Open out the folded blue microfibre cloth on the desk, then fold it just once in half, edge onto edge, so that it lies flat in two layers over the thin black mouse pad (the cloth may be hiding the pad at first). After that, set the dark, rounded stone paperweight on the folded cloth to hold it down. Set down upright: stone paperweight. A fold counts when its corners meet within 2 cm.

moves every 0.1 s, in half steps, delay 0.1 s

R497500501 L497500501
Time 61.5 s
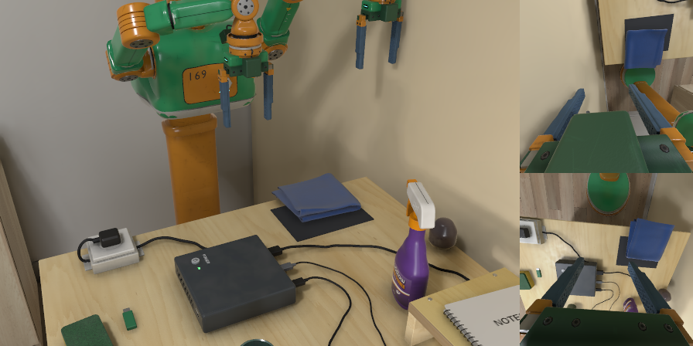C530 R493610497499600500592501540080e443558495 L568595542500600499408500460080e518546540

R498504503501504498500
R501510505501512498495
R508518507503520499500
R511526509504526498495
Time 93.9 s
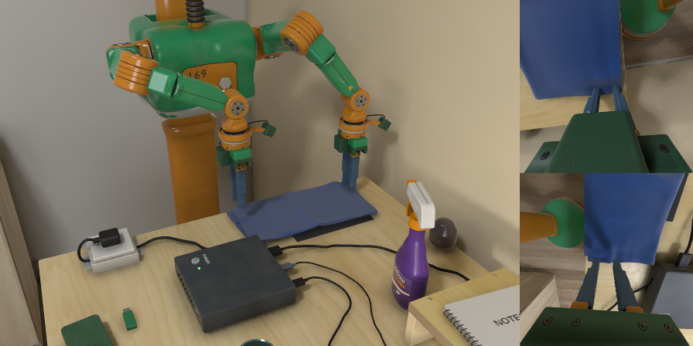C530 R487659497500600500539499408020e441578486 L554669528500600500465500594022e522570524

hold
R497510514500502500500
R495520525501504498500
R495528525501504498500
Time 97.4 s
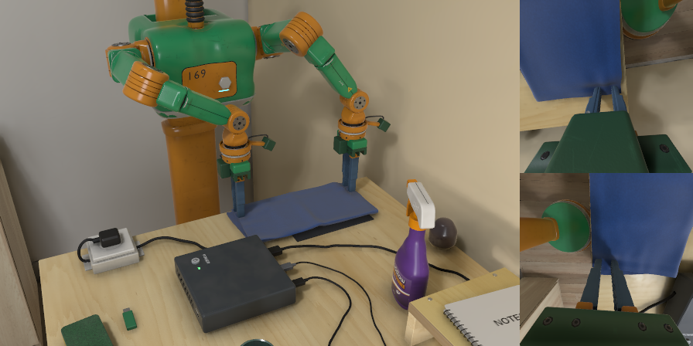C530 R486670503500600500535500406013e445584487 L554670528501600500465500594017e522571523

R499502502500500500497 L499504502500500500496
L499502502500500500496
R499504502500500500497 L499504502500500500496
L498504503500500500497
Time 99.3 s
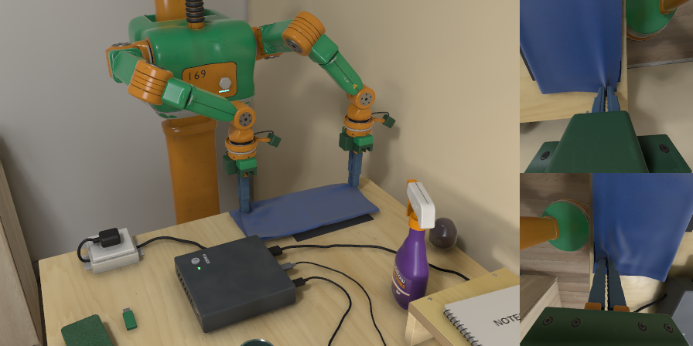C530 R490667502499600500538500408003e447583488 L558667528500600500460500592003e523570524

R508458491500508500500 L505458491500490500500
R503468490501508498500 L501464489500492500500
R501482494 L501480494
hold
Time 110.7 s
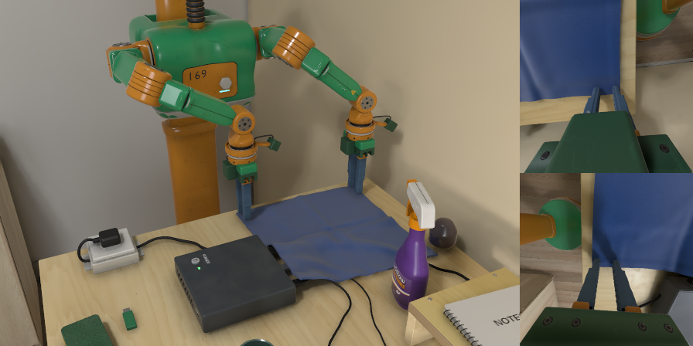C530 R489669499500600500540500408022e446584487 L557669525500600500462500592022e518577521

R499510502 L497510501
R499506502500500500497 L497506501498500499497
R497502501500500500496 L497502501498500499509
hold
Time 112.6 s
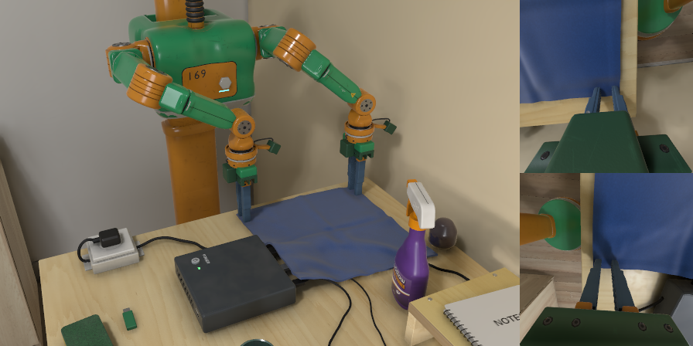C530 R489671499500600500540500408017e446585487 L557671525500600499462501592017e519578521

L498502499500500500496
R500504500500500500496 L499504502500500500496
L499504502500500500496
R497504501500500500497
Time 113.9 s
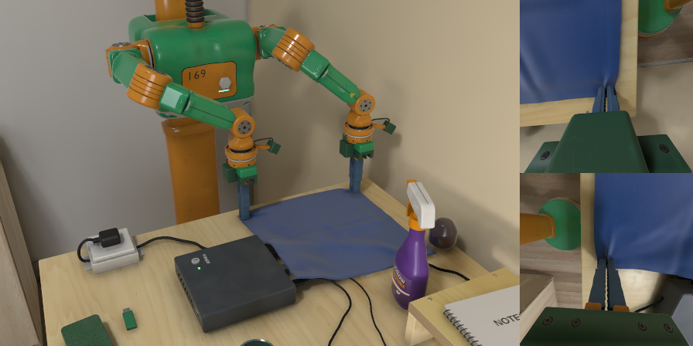C530 R489671499500600500540500408003e447585487 L557671525501600499461501592002e518578520

L499504502502500501505
hold
L499502502500500500500
hold
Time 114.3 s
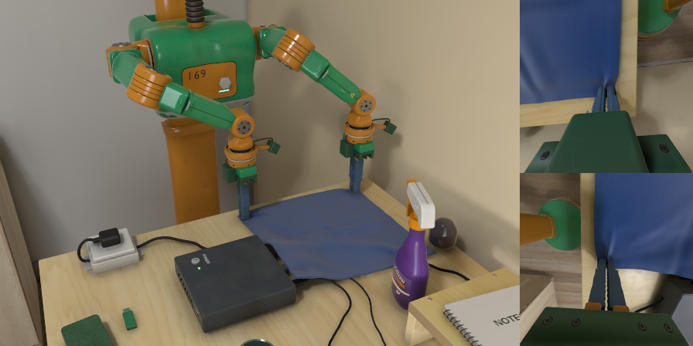C530 R489671499500600500540500408003e446585487 L557671525500600500461500592003e518578520

hold
hold
L499504502e513488505
Le520480509
R500488500 L499488502
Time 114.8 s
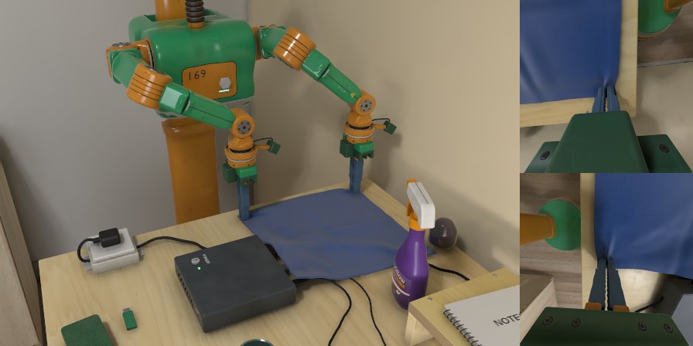C530 R489671499500600500540500408003e446585487 L557671525500600500461501592003e519577521

R502466501 L501466503500498500500
R502440504 L501438505
R501418505 L499416511502498501500
R500404509 L497404514
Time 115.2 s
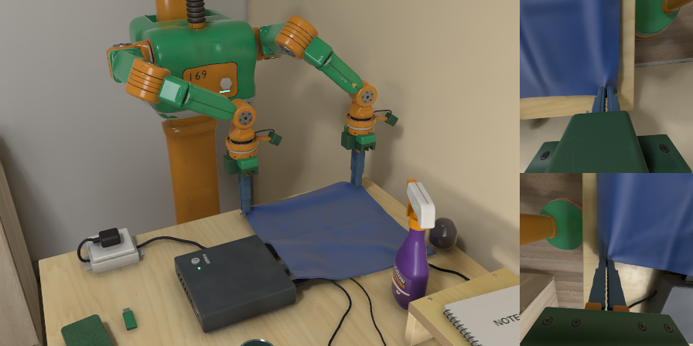C530 R490663499500600500540500408003e445581487 L558663525501600499461501592003e518570523

R500400512 L497400517e476446521
R502400513 L499400518
R501398514 L499400518
R499398513 L497398517e483452534
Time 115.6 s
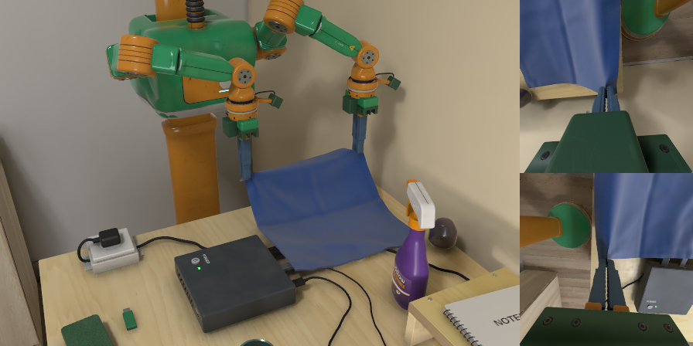C530 R491641501500600499540499409003e442569489 L558641528501600500460501592003e512558527

R497398514 L496398516e489442547
R494398515 L494398515e493444553
R494398515 L494398515e494456547
R494404515 L496404516e496472535
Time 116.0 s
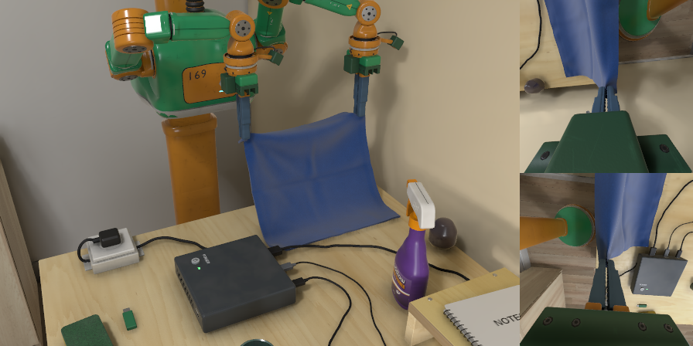C530 R491618503500600500540499408003e440559493 L558618531501600500460500592003e508546537

R495412513 L496412516
R494430510 L496430511
R493450508 L495450509499498502500
R495472504 L495472504
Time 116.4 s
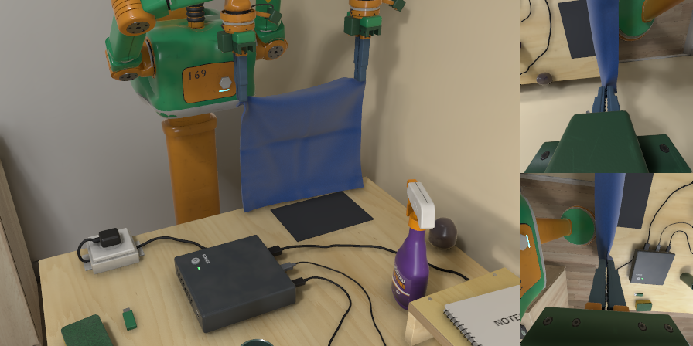C530 R490599506500600500540500409003e441552499 L557599534501600500461500592003e507541543

hold
hold
hold
hold
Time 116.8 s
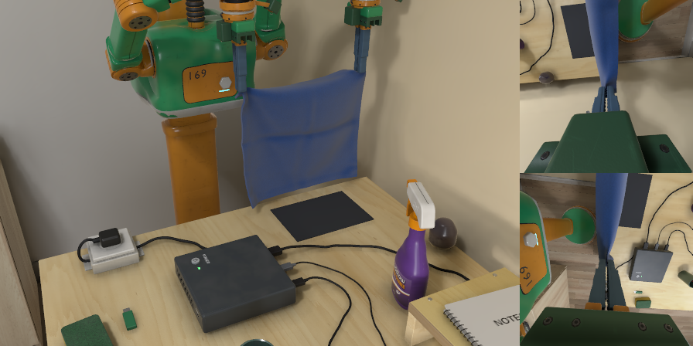C530 R490596506500600500540500409003e441550501 L557596534500600500460500592003e507541544

hold
hold
hold
hold
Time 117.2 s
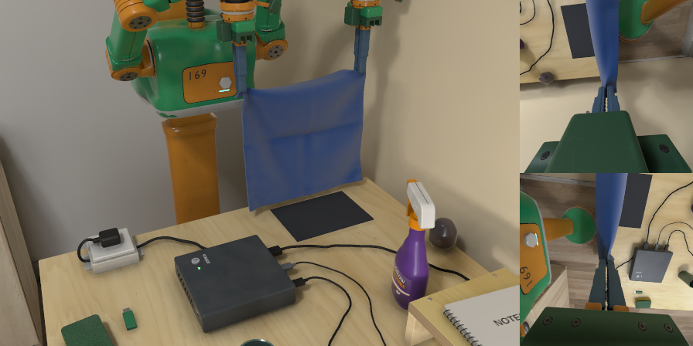C530 R490596507500600500540500409003e441550501 L557596534500600500460500592003e507541544

hold
hold
hold
hold
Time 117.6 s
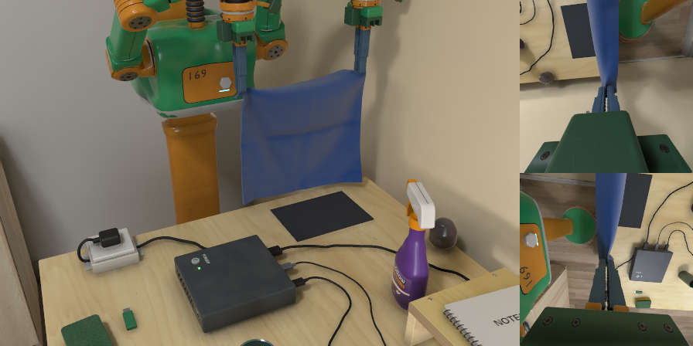C530 R490596506500600500540500409003e441550501 L557596534500600500460500592003e507541544

hold
hold
hold
hold
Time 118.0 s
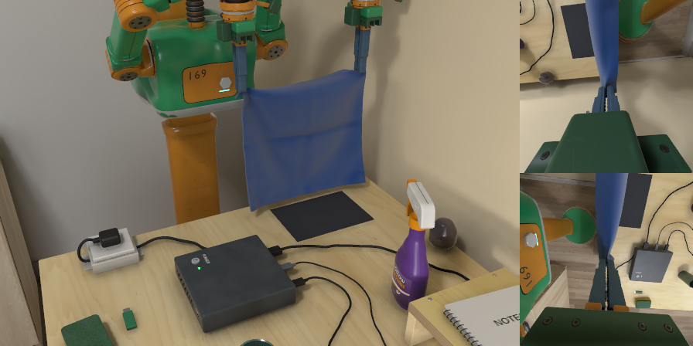C530 R490596506500600500540500409003e441550501 L557596534500600500460500592003e507541544

hold
hold
hold
hold
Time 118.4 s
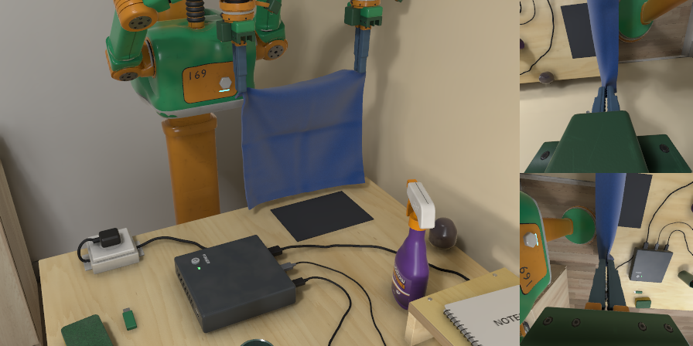C530 R490596506500600500540500409003e441550501 L557596534500600500460500592003e507541544

hold
hold
hold
hold
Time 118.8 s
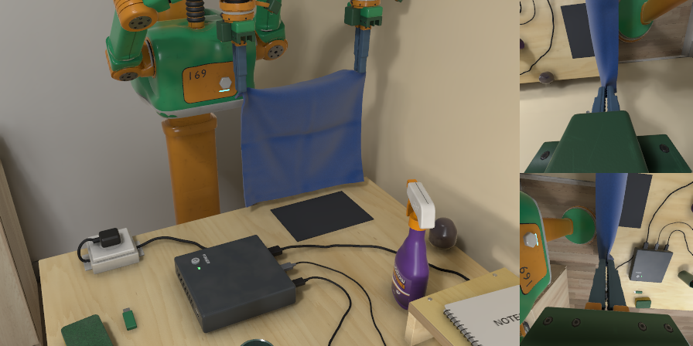C530 R490596506500600500540500409003e441550501 L557596534500600500460500592003e507541544

hold
hold
hold
hold
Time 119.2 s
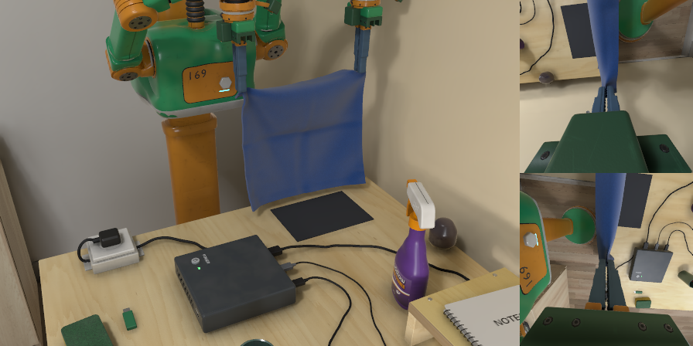C530 R490596506500600500540500409003e441550501 L557596534500600500460500592003e507541544

hold
hold
hold
hold
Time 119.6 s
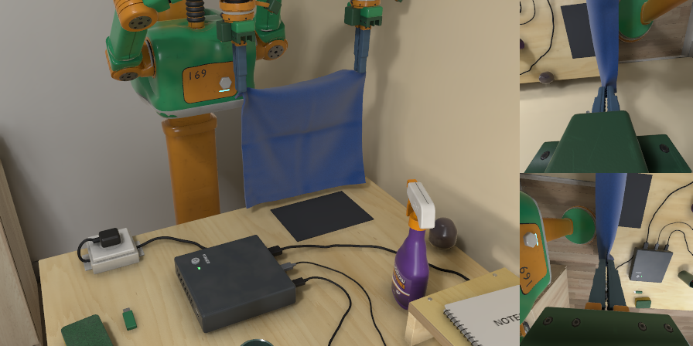C530 R490596506500600500540500409003e441550501 L557596534500600500460500592003e507541544

hold
hold
hold
hold
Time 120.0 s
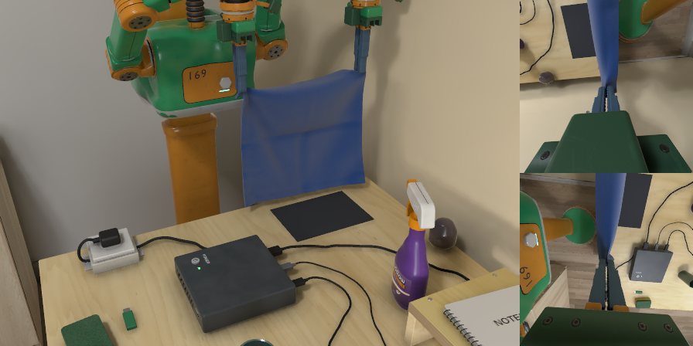C530 R490596506500600500540500409003e441550501 L557596534500600500460500592003e507541544

hold
hold
hold
R492504514508502502500 L492504514508500502500
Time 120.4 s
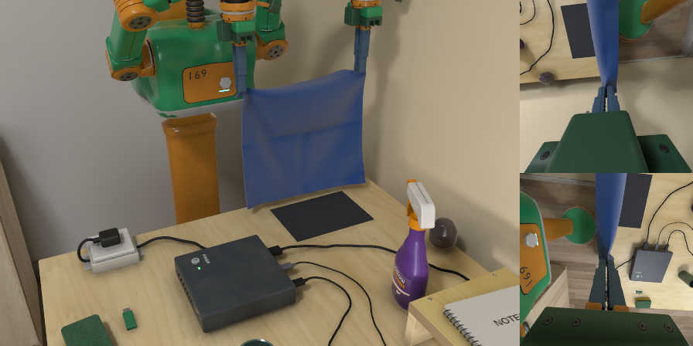C530 R490596506500600500540500409003e441550501 L557596534500600500460500592003e507541544

R486512524513502505500 L487510527513500505500
R486522520513500505500 L487520523513502505500
R492530509510500503500 L493528508510502503500
R505526480502500501500 L506524481503500499500
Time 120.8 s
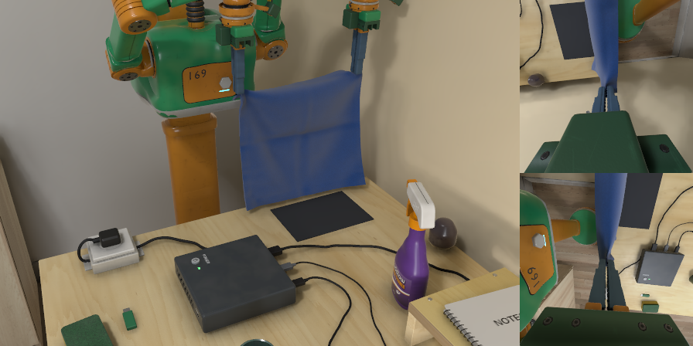C530 R488598510497600507540508408003e441552499 L555598538497600507460493592003e507542543

R517520454495500497500 L519518455495500497500
R524518442490500494500 L525518440490500494500
R525518436485500494500 L527518437485500494500e524512491
R525522431483500493500e516510500 L527522432483500493500e526512492
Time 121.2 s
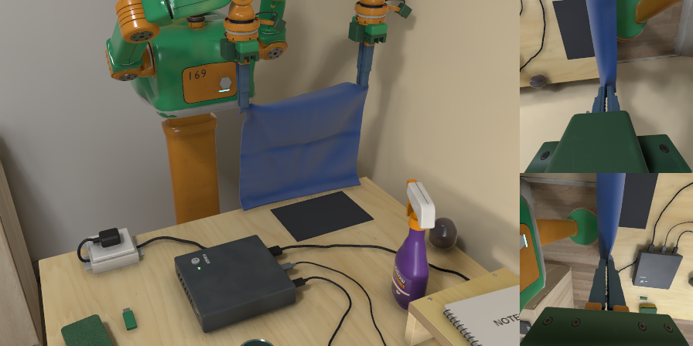C530 R492604502498600506540506408003e443556497 L559604529498600506461494592003e511545539

R529528429483500493500 L529530429482500492500
R529544429482500492500 L529544429482500492500
R527558428480500491500 L530558432483500490500
R527566432480500491500 L527566432481500489500
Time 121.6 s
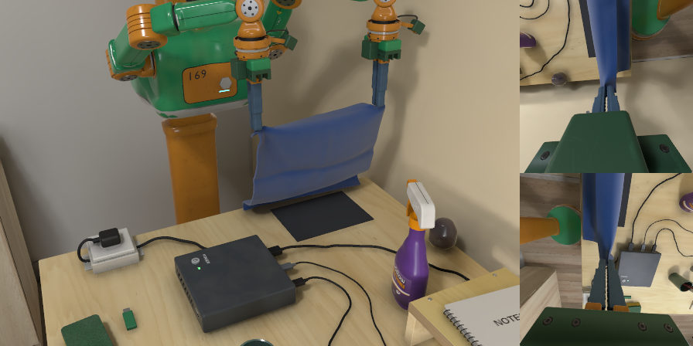C530 R498611487502600495539495408003e447560496 L565611514502600495461506592003e516549535

R524570438480500491500 L525568436480500491500
R520568445482500492500 L523566447482500492500
R517560454485500494500 L519560455484500491500
R513546466490500494500 L513546466488500493500
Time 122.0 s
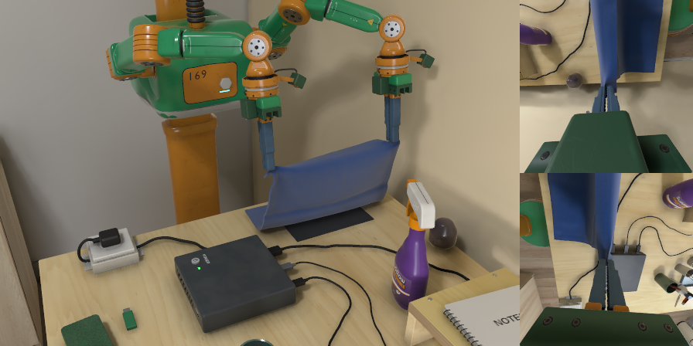C530 R504627473507598482539481410003e449568493 L572627500507598483461518590003e521556531

R508530477491498495500 L508530477491500495500
R502514488 L503514490e503516490
hold
R496500502 L497498501
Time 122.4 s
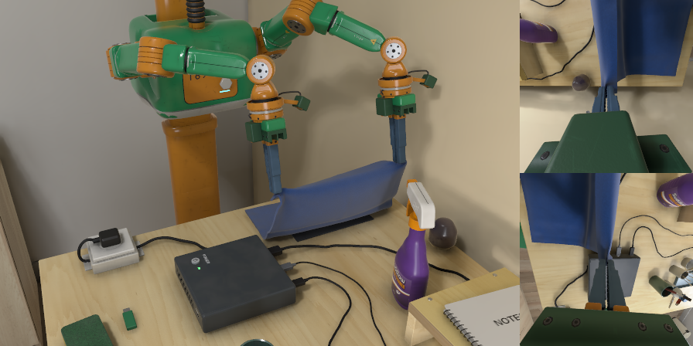C530 R507634467510597477539475411003e450572492 L574634495510597477462525589003e523561528

hold
hold
hold
hold
hold
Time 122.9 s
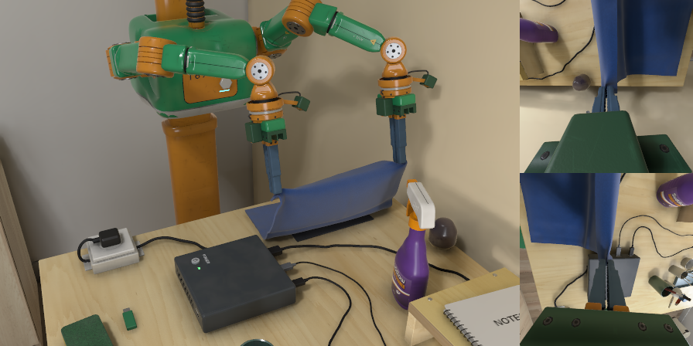C530 R507634467510597477539475411003e450572492 L574634495510597477462525589003e523561528

R504500481495502497500 L505500482495500497500
R513502461490504494500 L514502464490500494500
R517512454485502494500 L518512457490502494500e513534489
R514520464487502495500 L515520462490502494500
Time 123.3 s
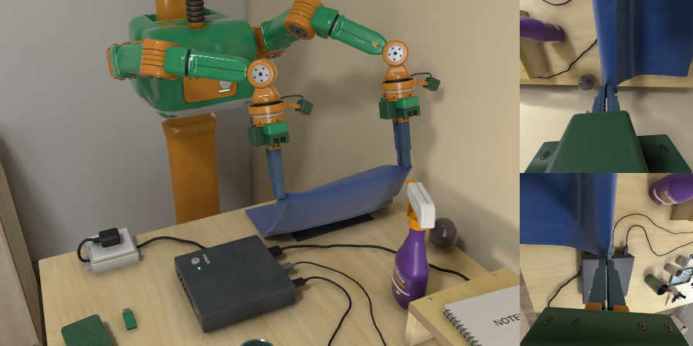C530 R509635462512595472537470412003e452574492 L576635489512596473462530588003e524563527

R497516505498502499500 L498518503499502497500
R479508553510500503500 L480508548509500500500
R469508574518500505500 L469506570516498504500
R468514576521500507500 L467512573520498505500
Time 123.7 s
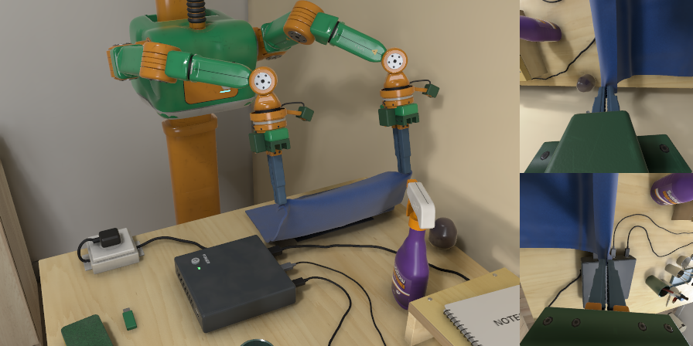C530 R508638465512596473536471411003e451574492 L575639493513596475463528589003e523565526

R471522571520500509500 L470520568521500503500
R472530569520500509500 L472528565523500504500
R474538566522500510500 L474536561525500505500
R477544561523500508500 L476544558523498504500
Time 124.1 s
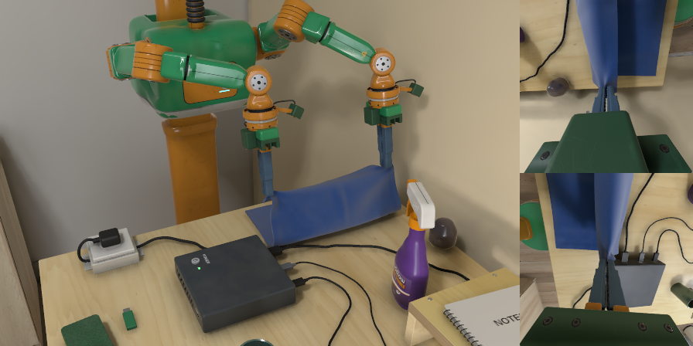C530 R502644481506599487538486408003e449574490 L569644507510599490462513592003e518564525

R478548554523500508500 L478548554523498504500
R479550550520500509500e507526499 L480548548521500503500
R484542537515500506500 L485540535517500503500
R490528526510500503500 L489528524512500502500
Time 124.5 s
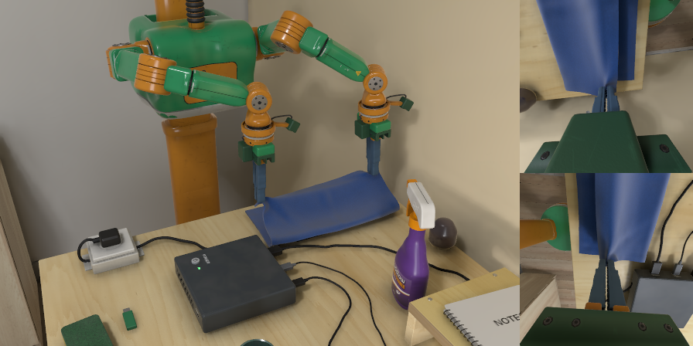C530 R498655492499600502538503408003e449580489 L565655518508600506462497592003e517569523

R492514514506500501500 L492514514
R495504504
hold
hold
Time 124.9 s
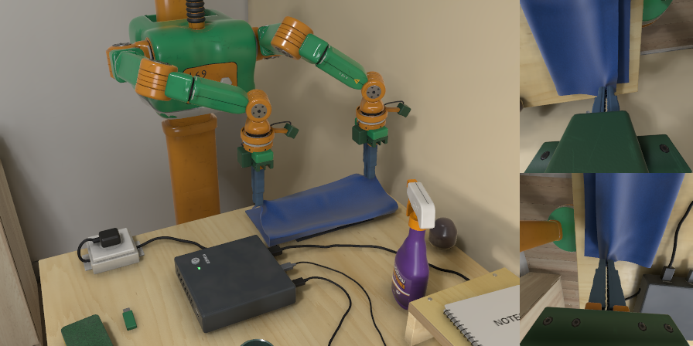C530 R497657494498600506538507408003e450582489 L564658520507599510462493592003e517572522

hold
L499500502
hold
R496504507502500501500 L496504507503500499500
R492514518505500503500 L494512519506498501500
R489522524507500504500 L492520526508498502500
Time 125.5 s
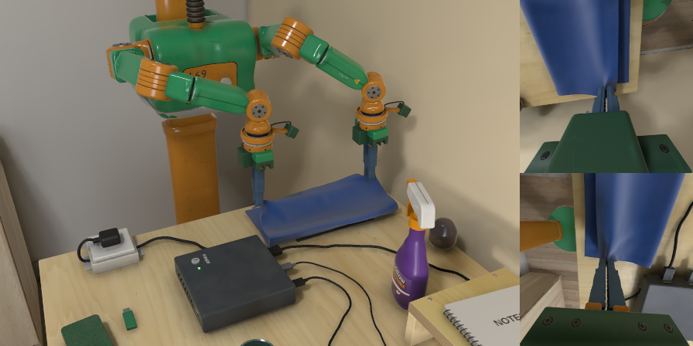C530 R497658495497600507538507408003e450582489 L564658521507599511462493592003e517572522

R489526524507500504500 L492526523508500502500
R489528519505500503500 L495526518506500501500
R493526512503500502500 L495524513504500500500
R496522507 L495522509
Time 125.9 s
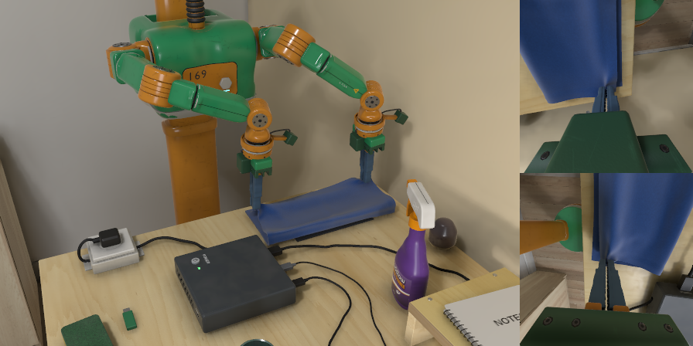C530 R495664499494599511538513408003e451586490 L563664526505599516461487591003e518576521

R496518502 L498518503502500501500
R496512502501500498500 L499512502
hold
R497500501500500500500 L497500501
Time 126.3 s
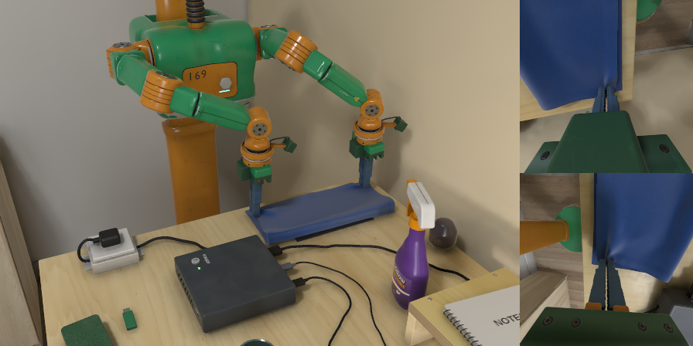C530 R495668500494599512538514408003e451589490 L563668526504598518461485591003e519579521

hold
hold
R497500501500500500531 L497500501500500500531
hold
hold
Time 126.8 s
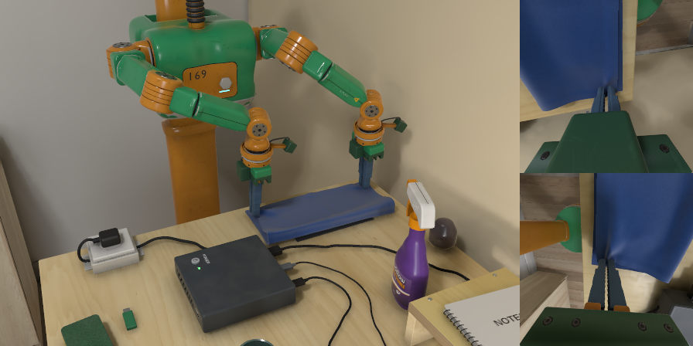C530 R495668500494599512538514408013e451589490 L563668526504598517461485591015e519579521

hold
hold
hold
R497490501498500499500 L497488501497500498500
R500470500495500497500 L496468500494500499500
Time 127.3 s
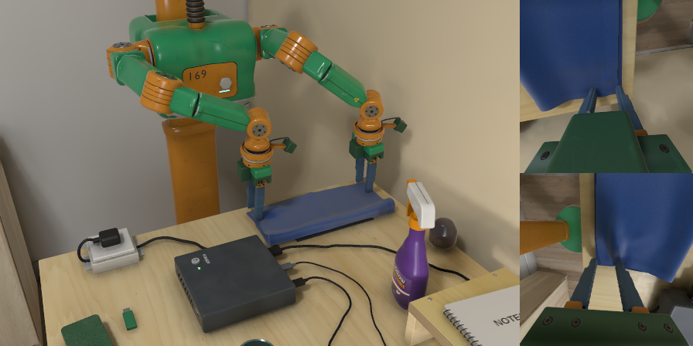C530 R495667500494599512538514408033e451589490 L563668526504598517461486591034e519579521

R502456497493504496500 L495456497491496500500
R505456491490514497500 L496454491488488500500
R507464488489522496500 L497462485487480502500
R511476485490524497500 L498476483489474503500e505480507
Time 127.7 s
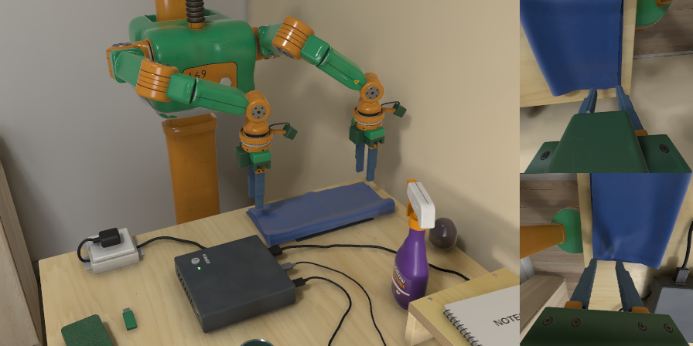C530 R496659498497600506531506405034e450583489 L563659524504599509455493589034e518572522

R511484485492526498503 L499484481490472501503
R510486487491526495500 L499484481490474501500
R507486488491522495500 L499486486492478502500
R503488490494516499500 L496490491495484501500
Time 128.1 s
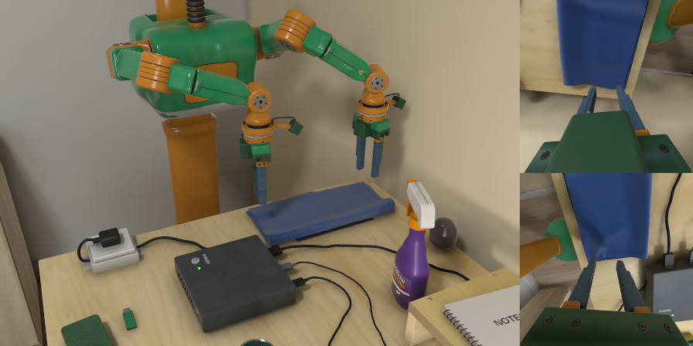C530 R499655495501600499512499401037e450579490 L563655520501600502438499579037e518569523

R503494495497510498500 L497494494496490500500
R500498500
hold
R497500501
hold
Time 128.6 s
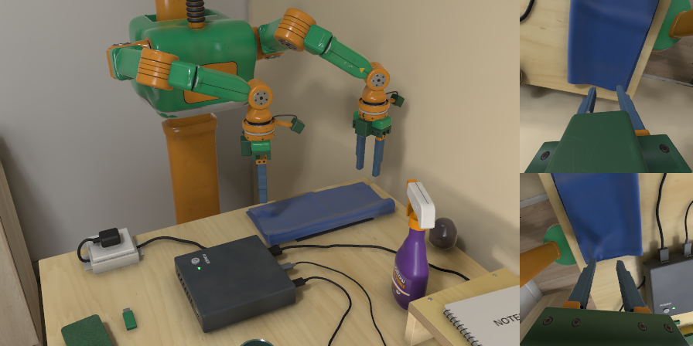C530 R500654494502600497506497400037e450578490 L563654519500600500433500575037e519568523

R498500499500504500500 L498498499500496500500
R502500497498512499500 L499498495500488500500
R505500491499520497500 L499500490500480500500
R508500486499528495500 L501502487499472502500
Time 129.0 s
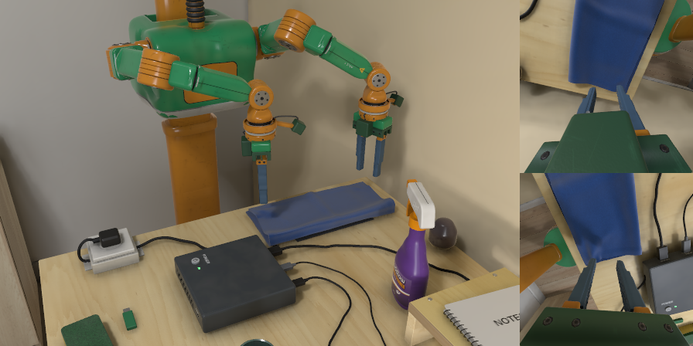C530 R501654493502600496500496400037e451578491 L563654518500600500429500570037e519569523

R511502485499532493503 L501502482499468502503
R511502485499534493500 L499500481499464502500
R511502485498536492500 L499500481499464502500
R512500484498536492500 L500500479500464500500
